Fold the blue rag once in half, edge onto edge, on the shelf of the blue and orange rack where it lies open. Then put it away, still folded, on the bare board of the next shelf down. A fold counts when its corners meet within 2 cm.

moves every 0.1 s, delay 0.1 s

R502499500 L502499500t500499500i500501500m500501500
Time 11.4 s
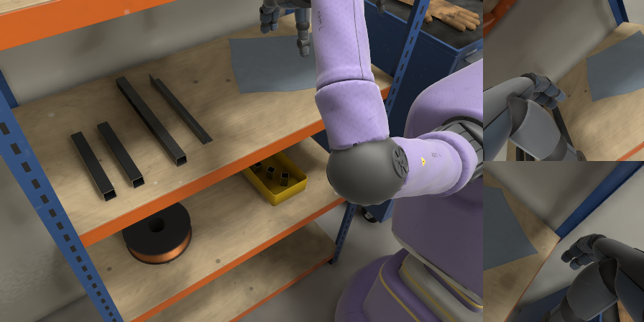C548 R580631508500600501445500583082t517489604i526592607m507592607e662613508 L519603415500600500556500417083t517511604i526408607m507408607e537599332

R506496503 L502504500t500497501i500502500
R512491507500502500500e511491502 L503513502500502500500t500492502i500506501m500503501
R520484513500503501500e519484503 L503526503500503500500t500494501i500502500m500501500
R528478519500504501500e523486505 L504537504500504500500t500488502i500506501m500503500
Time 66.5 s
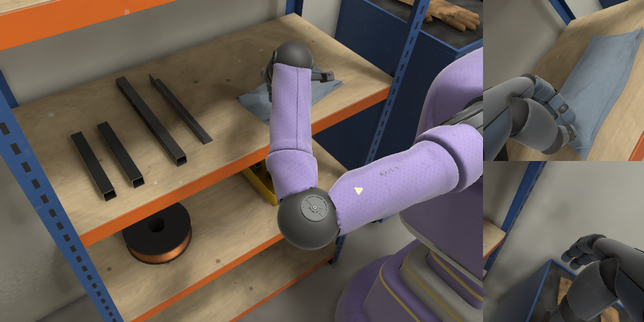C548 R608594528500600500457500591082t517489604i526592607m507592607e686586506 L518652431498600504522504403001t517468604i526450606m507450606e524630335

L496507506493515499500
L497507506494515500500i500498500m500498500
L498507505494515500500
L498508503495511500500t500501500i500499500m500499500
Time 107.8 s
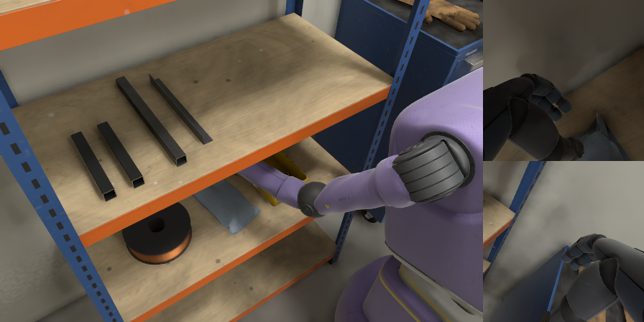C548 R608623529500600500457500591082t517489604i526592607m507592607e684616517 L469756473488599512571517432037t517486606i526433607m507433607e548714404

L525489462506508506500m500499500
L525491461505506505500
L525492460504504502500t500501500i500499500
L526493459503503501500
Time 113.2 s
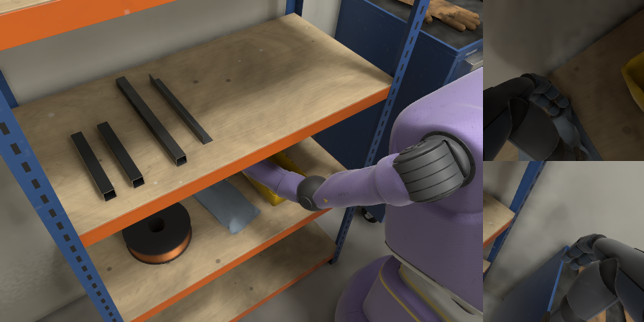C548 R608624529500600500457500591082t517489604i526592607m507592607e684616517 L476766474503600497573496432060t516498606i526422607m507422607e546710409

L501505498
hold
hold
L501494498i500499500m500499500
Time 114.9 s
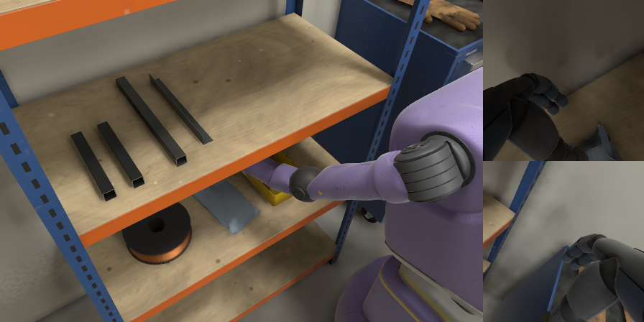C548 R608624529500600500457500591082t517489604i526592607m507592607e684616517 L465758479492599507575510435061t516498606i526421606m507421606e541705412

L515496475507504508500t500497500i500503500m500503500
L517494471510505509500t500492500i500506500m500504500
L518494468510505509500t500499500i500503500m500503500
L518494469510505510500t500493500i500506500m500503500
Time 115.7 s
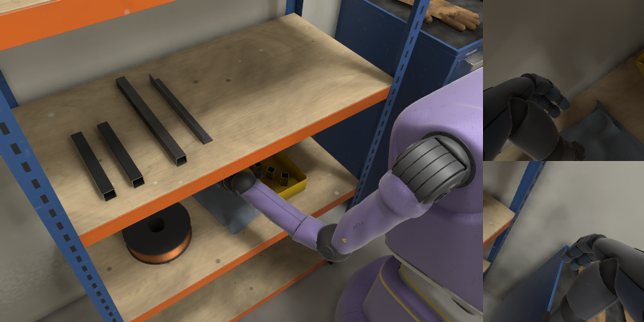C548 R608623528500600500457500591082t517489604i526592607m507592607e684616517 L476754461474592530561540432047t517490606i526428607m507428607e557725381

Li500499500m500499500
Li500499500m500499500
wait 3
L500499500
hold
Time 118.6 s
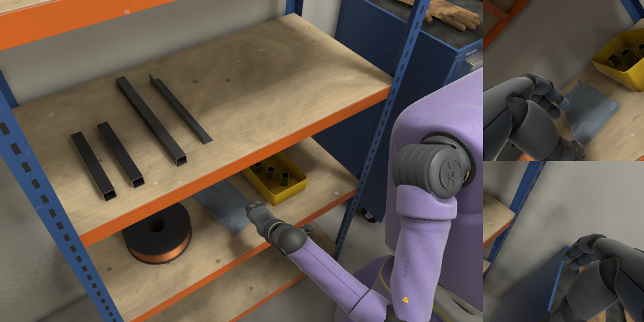C548 R608624529500600500457500591082t517489604i526592607m507592607e684616517 L510746412479593531551538422043t517489606i526430606m507430606e581711326

hold
hold
hold
hold
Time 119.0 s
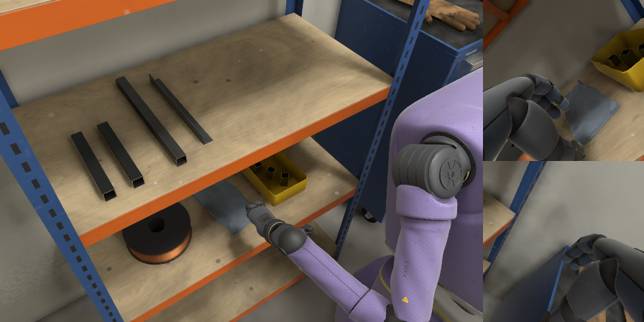C548 R608624528500600500457500590082t517489604i526592607m507592607e684616517 L510746412479593531551537422043t517489606i526430606m507430606e581711326

done
